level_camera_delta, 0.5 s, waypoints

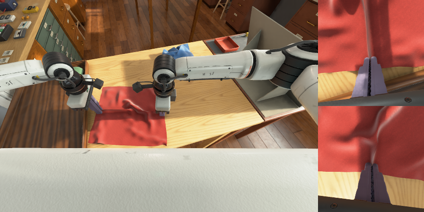R 14 493 251, 0 100 0, 4 0 100, 2. L -277 493 262, 0 100 0, 8 0 -100, 2. Base. Head 0 60. Camera 506, 0 86 50, 100 0 0

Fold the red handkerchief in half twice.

R505480500499500499499 L495480500499508500498 B501500500 E500499
